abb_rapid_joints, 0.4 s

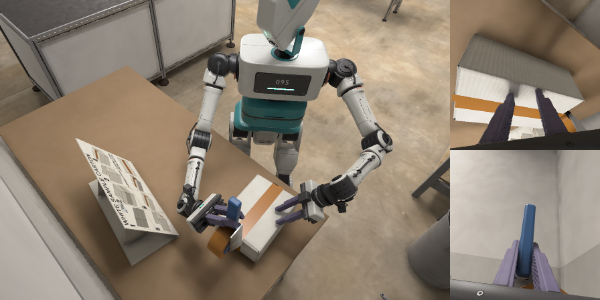R joints 42 11 -9 51 -30 64 -114, 676 -145 1097, 42 63 65, 82 -57 3, 22. L joints 68 24 -61 74 92 -78 -48, 555 17 901, 0 -59 -81, 100 0 0, 40. Torso joints 327. Base. Camera 1043 -171 1853, -63 -2 -78, -7 100 3
T_ROB_R: MoveAbsJ [41.9,11.5,-8.9,50.9,-30.2,64.1,-113.8], vmax, fine, tool0;
T_ROB_R: g_MoveTo 21.7;
T_ROB_L: MoveAbsJ [68.3,24.2,-60.7,73.9,91.7,-77.9,-48.4], vmax, fine, tool0;
T_ROB_L: g_MoveTo 39.7;
Set_torso [326.5];
Set_base [0.0,0.0,0.0];

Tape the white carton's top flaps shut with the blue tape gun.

T_ROB_R: MoveAbsJ [35.5,11.4,-10.1,64.1,-33.0,61.5,-117.2], vmax, fine, tool0;
T_ROB_R: g_MoveTo 0.0;
T_ROB_L: MoveAbsJ [67.9,23.9,-61.4,73.4,91.0,-77.8,-48.5], vmax, fine, tool0;
T_ROB_L: g_MoveTo 40.1;
